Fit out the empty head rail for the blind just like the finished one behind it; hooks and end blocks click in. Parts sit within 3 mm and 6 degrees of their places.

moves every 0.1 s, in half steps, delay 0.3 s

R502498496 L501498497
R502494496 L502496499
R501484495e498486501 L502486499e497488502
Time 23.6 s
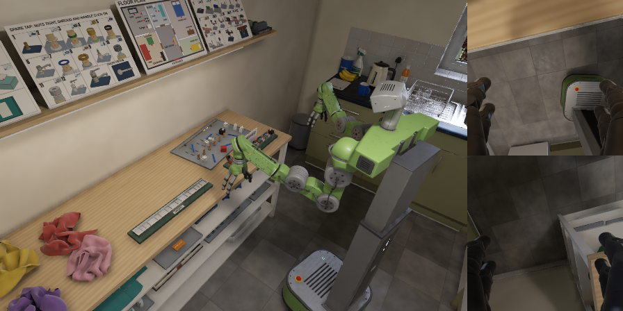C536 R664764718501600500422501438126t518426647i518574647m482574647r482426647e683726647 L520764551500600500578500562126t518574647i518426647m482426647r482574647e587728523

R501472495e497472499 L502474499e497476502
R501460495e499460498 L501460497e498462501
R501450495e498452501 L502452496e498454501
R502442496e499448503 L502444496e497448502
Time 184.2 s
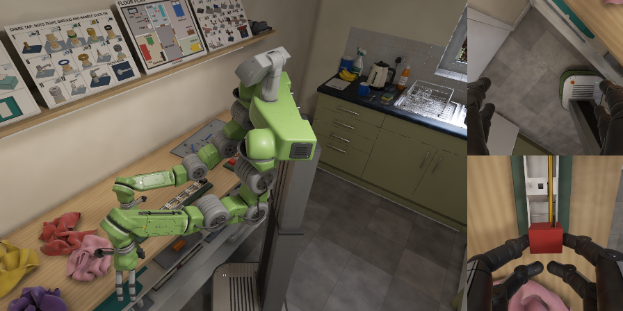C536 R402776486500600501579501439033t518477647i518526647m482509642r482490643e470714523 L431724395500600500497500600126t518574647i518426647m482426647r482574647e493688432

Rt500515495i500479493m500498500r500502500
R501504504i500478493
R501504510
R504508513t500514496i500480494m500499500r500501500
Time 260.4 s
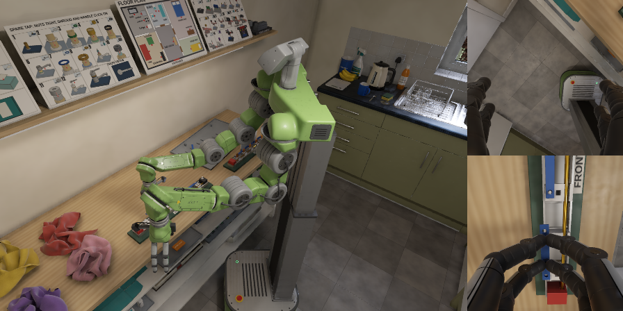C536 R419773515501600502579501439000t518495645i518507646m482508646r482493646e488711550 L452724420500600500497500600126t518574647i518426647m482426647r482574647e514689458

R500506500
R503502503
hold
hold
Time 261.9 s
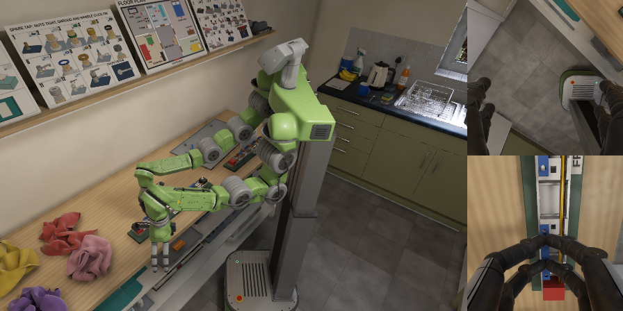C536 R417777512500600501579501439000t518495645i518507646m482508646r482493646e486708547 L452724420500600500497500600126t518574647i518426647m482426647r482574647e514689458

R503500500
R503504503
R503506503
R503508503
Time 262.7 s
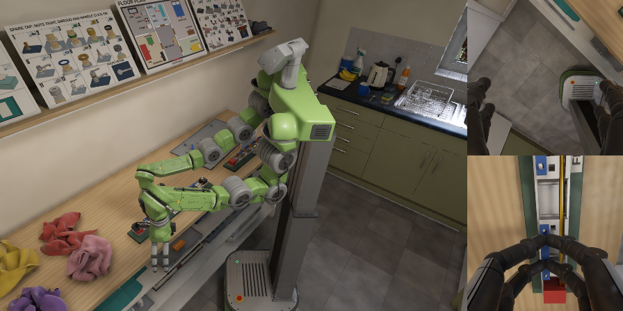C536 R417778511499600502578502437000t518495645i518507646m482508646r482493646e486708546 L452724420500600500497500600126t518574647i518426647m482426647r482574647e514689458

hold
hold
Ri500483491
Rt500503497i500491495m500490495r500510494
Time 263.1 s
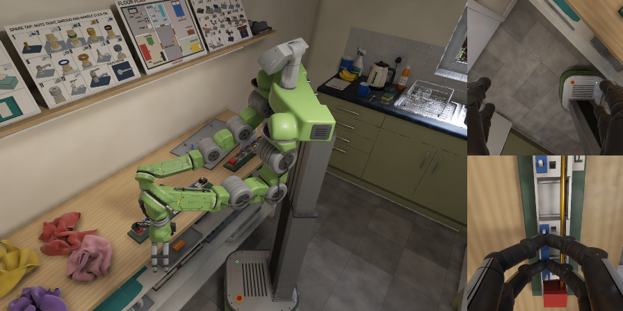C536 R417780511499600502578503437000t518495646i518507646m482508646r482493646e486708546 L452724420500600500497500600126t518574647i518426647m482426647r482574647e514689458

Rt500493500i500503499m500502499r500498499
Rt500488501i500510500m500509500r500490500
Ri500510502m500511501r500490501
Rr500490501
Rm500504501r500496501
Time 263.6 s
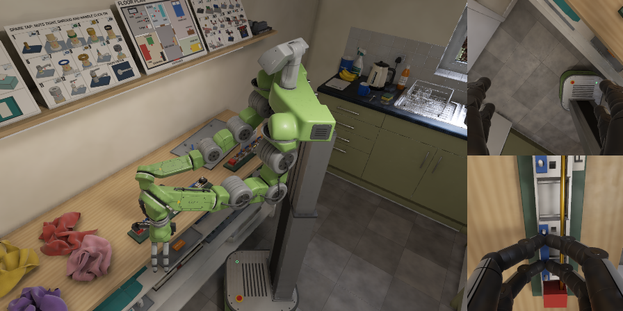C536 R417780511499600502578502437000t518494645i518507645m482507646r482492646e486708546 L452724420500600500497500600126t518574647i518426647m482426647r482574647e514689458

Rr500499500
R503496503i500501500
R503488503
R503478506
R505468509
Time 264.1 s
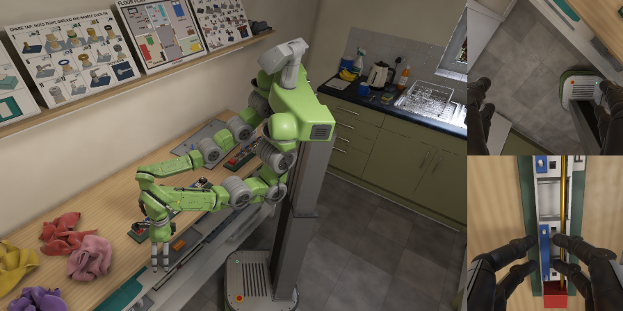C536 R417780511499600502578503437018t518483646i518517647m482517647r482482647e486708546 L452724420500600500497500600126t518574647i518426647m482426647r482574647e514689458

R506462519500496500500
R510466540500492500500
R516474567501490499500
R523488596501486499500
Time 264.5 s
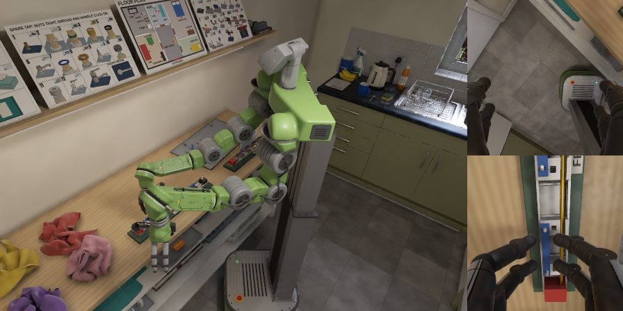C536 R417776512499600502578503437018t518483646i518517647m482517647r482482647e486709547 L452724420500600500497500600126t518574647i518426647m482426647r482574647e514689458

R526498614501482499500
R529504620500480497500
R529504623500480497500
R527506624501480499500
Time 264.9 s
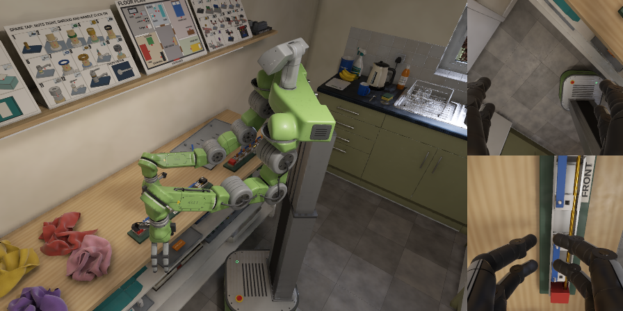C536 R419771522498600502581503442018t518483646i518517647m482517647r482482647e492716554 L452724420500600500497500600126t518574647i518426647m482426647r482574647e514689458

R527508624501480499500
R529506626501480499500
R527504627501480499500
R530504627501480499500
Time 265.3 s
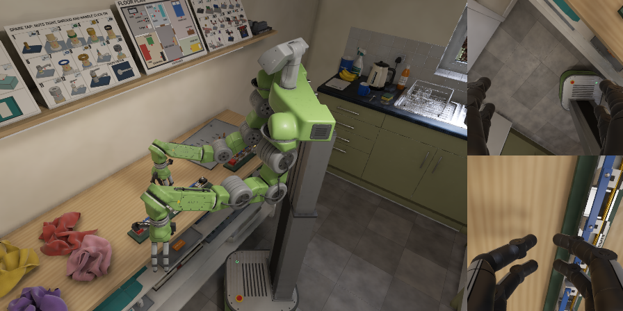C536 R426771551498600501590502456018t518483646i518517647m482517647r482482647e501723567 L452724420500600500497500600126t518574647i518426647m482426647r482574647e514689457

R530502627501480499500
R527502624501480499500
R526504623501480499500
R526504620501480499500
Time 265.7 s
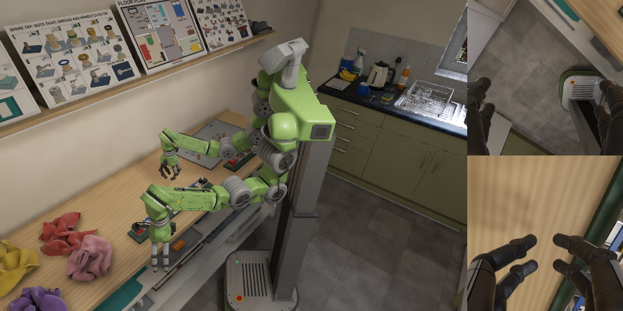C536 R432773577498600501595502470018t518483646i518517647m482517647r482482647e508726578 L452724420500600500497500600126t518574647i518426647m482426647r482574647e514689457

R529504620501480499500
R529506620501480499500
R527506621503480500500
R527504624503480500500
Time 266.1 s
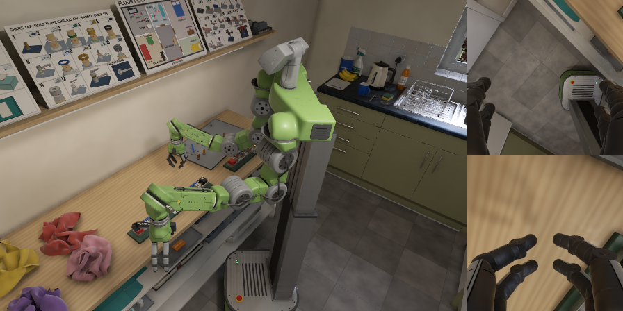C536 R437773604498600500599502484018t518483646i518517647m482517647r482482647e512726586 L452724420500600500497500600126t518574647i518426647m482426647r482574647e514689457

R530504624501480499500
R529504620500480500500
R525504616501482501500
R524506609503482500500
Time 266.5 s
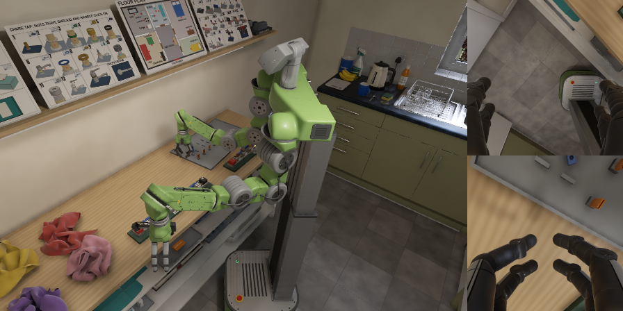C536 R443775630499600500600501500018t518483646i518517647m482517647r482482647e512724596 L452724420500600500497500600126t518574647i518426647m482426647r482574647e514689457

R521510597503484500500
R517512574503488500500
R511512547501492501500
R506512521
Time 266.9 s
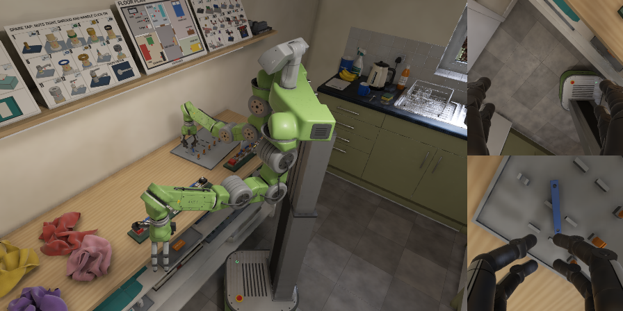C536 R449776655499600500599501514018t518483646i518517647m482517647r482482647e510720607 L452724420500600500497500600126t518574647i518426647m482426647r482574647e514689457

R503508506
hold
hold
hold
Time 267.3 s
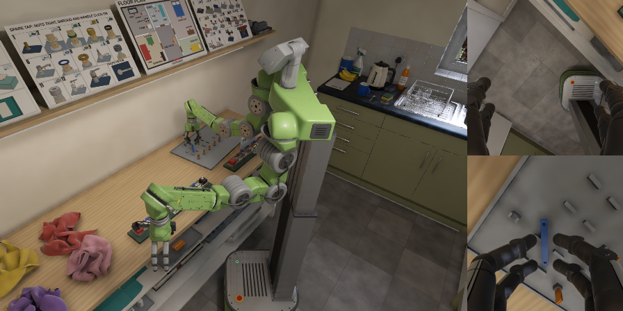C536 R451779667499600500598501520018t518483646i518517647m482517647r482482647e508718614 L452724421500600500497500600126t518574647i518426647m482426647r482574647e514689457

R503500500
R503502500
R503506500
R503512500
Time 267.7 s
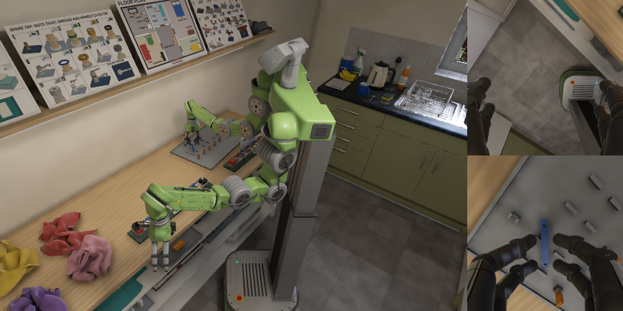C536 R451780667499600500598501520018t518483646i518517647m482517647r482482647e508718614 L452724420500600500497500600126t518574647i518426647m482426647r482574647e514689457

R503522500
R503526500
R501526499
R500520500
